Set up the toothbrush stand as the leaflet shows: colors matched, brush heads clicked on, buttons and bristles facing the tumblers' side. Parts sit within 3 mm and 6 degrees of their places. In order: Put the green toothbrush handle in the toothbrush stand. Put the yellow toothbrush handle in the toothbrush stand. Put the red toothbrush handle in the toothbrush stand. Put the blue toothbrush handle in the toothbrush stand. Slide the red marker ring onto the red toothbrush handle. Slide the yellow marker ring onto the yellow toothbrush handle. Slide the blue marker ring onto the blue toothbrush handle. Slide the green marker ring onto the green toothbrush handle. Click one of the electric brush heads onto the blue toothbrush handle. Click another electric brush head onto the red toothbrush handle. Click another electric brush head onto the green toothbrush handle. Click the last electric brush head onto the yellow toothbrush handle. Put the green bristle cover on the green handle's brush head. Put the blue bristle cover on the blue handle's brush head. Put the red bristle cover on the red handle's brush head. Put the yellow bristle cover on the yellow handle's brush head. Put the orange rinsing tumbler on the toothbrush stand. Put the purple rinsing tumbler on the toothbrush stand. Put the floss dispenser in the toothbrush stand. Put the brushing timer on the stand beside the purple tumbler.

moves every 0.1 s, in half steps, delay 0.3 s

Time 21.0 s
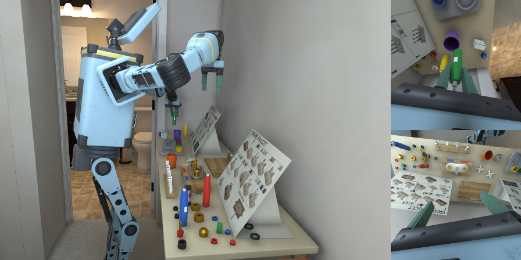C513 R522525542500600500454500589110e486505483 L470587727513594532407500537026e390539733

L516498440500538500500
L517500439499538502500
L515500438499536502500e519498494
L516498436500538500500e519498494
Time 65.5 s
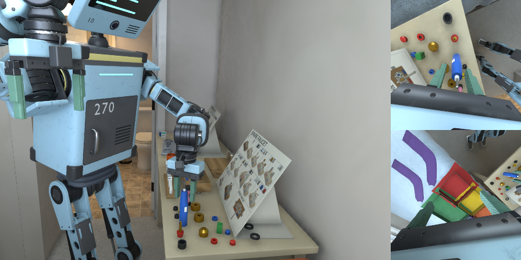C513 R437525374500600500545500589110e368505369 L500607451500600500409500541044e507554527

hold
hold
L500500500500500500460
L500500500500500500460
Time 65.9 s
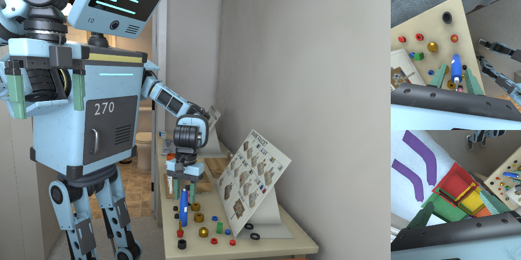C513 R437525374500600500545500589110e368505369 L500608451500600500409500541044e507554527

L500500500500500500463
hold
hold
hold
hold
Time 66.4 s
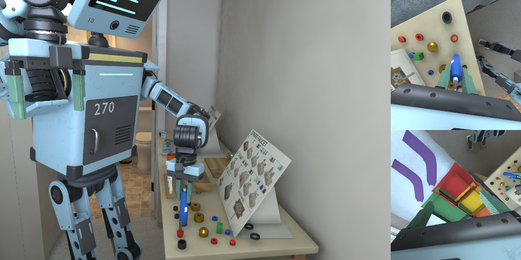C513 R437525374500600500545500589110e368505369 L500608451500600500409500541025e507554527

hold
L500476500
L500448500500502500500
L500418500500510500500
L500402500501516502500
L502390499500518500500e520444490
L502388499500518500500e519438488
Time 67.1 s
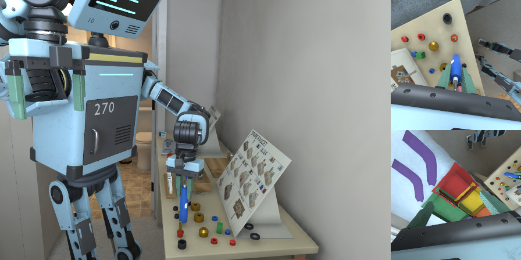C513 R437525374500600500545500589110e368505369 L500603451500600500409500542024e508552527

L501386502500518500500e520426490
L501388506500520500500e523404497
L505394524500520500500e530390521
L511408548501520502500e531392545
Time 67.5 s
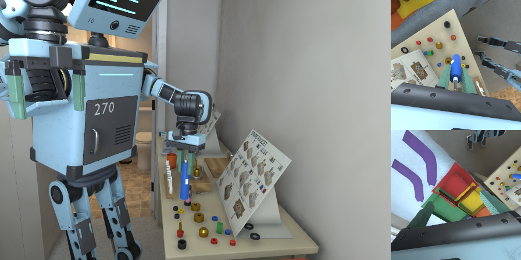C513 R437525374500600500545500589110e368505369 L500578451500600500416500554024e513537525

L517434574501522502500e533408575
L523460596500526500500e531436598
L525486608501524502500e528476609
L527496612501520502500e520500611
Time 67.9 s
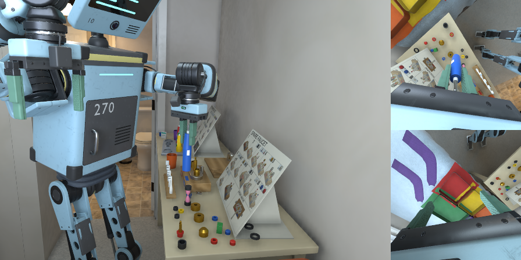C513 R437526373500600500545500589110e368506369 L501558456500600500424500565024e518519530

L527502612501518502500e512508613
L527502612500518500500
L527504612500520500500
L527504612503520501500
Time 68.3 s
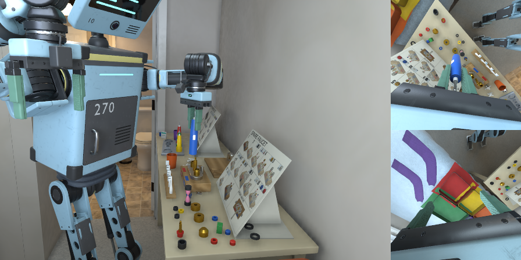C513 R437525374500600500545500589110e368505369 L506553478500600500436500577024e523511552

L527502612503518501500
L527500612500518500500
L524500611500518500500
L522500612502518499500
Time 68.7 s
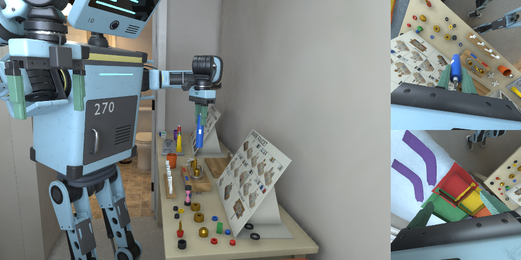C513 R437526374500600500545500589110e368505369 L513553504500600500450500586024e522514582

L520502611503520501500
L516502613501520502500
L512502613500518500500
L507500613502518499500
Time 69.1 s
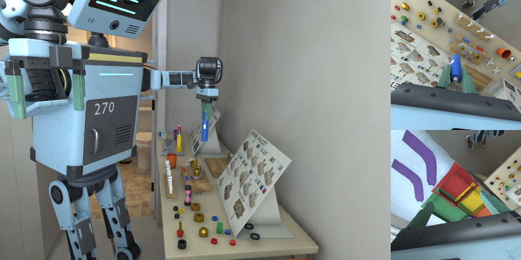C513 R437525374500600500545500589110e368505369 L517553525500600499460501592024e515515601

L503500613502518499500
L500500612500518500500
L494500613500518500500
L487498612500520500500
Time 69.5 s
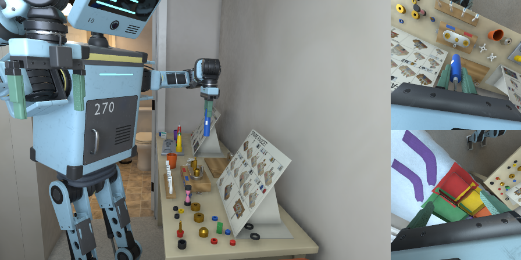C513 R437525374500600500545500589110e368505369 L520554553500600500475500597024e494515626

L482498612502522499500
L479498611502522499500e398498537
L477498610503520501500
L471498608501520502500
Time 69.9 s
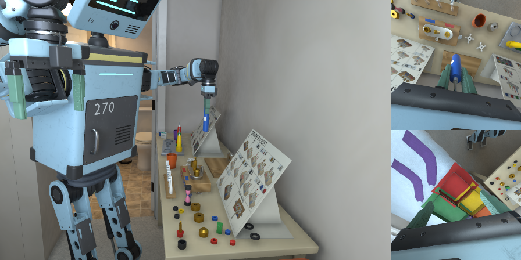C513 R437525374500600500545500589110e368505369 L519554577500600499489501599024e472513640

L466500606500520500500
L465500605500520500500
L463500606502520499500e409488501
L463498606502520499500e415486495
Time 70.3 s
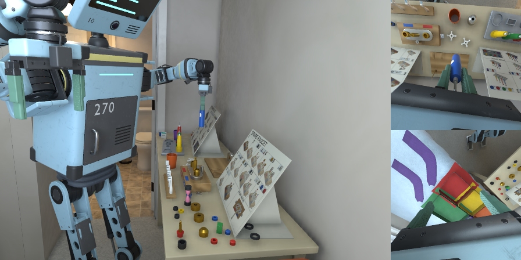C513 R437525374500600500545500589110e368505369 L513553600500600500505500600024e449513646

L464496607500518500500e425494493
L462498608500518500500e438502493
L461500606502520499500e447504493
L463500606503520501500e458502492
